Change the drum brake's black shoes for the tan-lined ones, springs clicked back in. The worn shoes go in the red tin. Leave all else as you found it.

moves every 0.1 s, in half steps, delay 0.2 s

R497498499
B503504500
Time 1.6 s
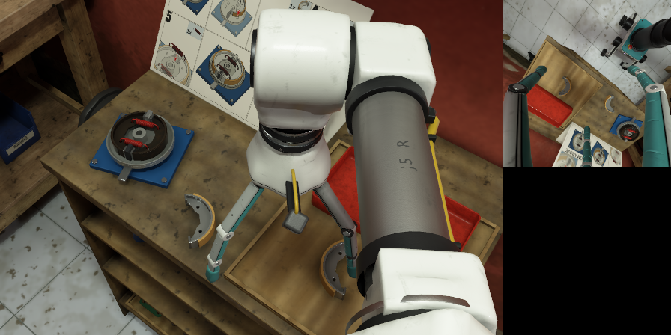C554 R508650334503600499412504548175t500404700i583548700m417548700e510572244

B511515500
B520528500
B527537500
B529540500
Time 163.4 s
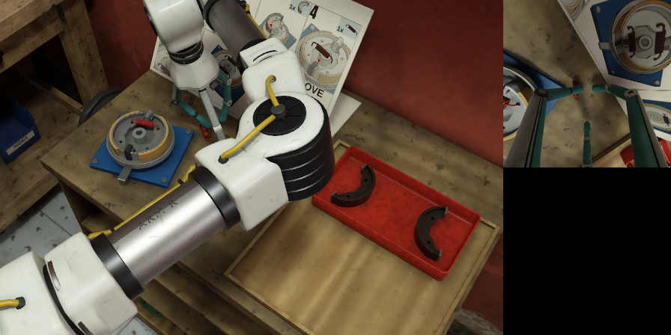C554 R481708429514599507597487481064t500485699i516509700m429541700e507621345

R500498500
hold
hold
R496494500
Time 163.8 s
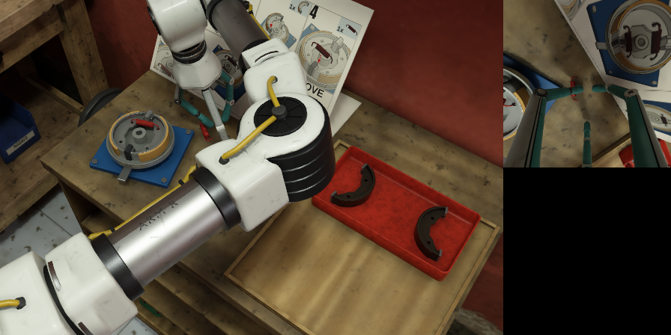C554 R482708429514599507597487480064t500485699i516509700m429541700e507621345

R493490499
R487488498499502498500
R484490495
R483494494
R484498495
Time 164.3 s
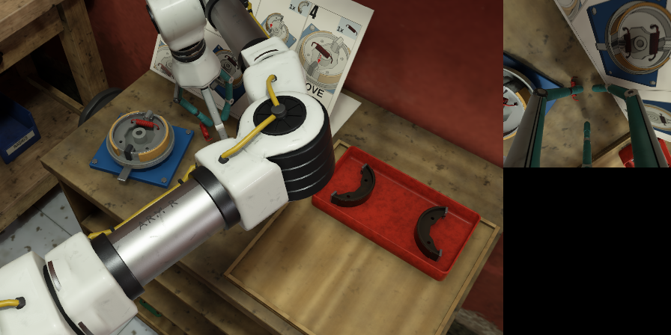C554 R481707429514599507597487480064t500485699i516509700m429541700e507621346

R488500495
R491504496
R494504497
R496504497
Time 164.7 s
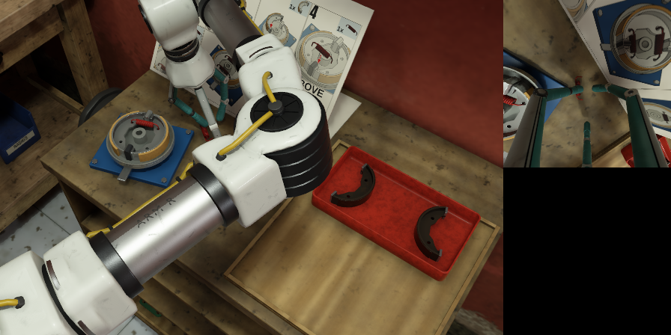C554 R479707428515599506597487480064t500485699i516509700m429541700e506620346

R500502500
R503500501t500500501
R505500502
R508498502t500499502
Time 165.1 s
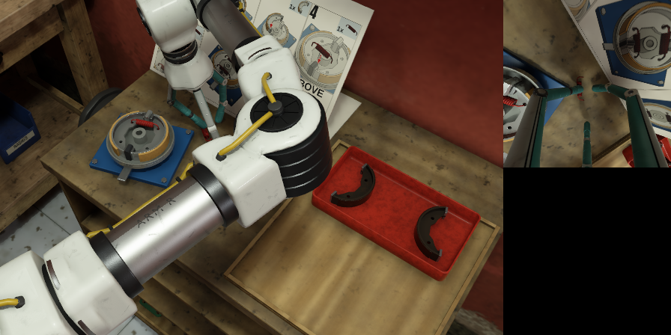C554 R478707428515599506597487480064t500485699i516509700m429541700e506621346

R508498502t500497502
R508498502t500496502
R508498502t500496501
R506498503t500497499
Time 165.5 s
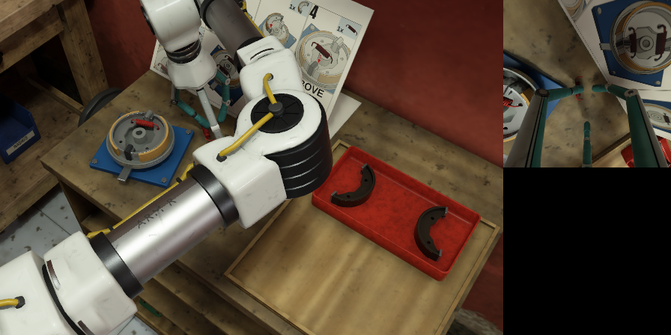C554 R480707429515599506597487480064t500485700i516509700m429541700e506621346

R505498502t500497498
R503498501t500502498
Rt500503499
hold
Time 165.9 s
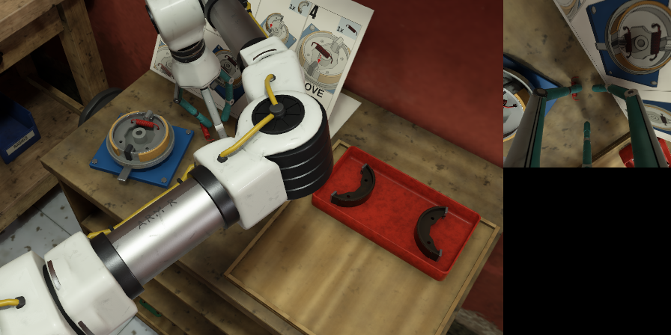C554 R482708429515599506597487480067t500481700i516509700m429541700e507621346

hold
hold
R495494498501498502500
R493490495
R487490493
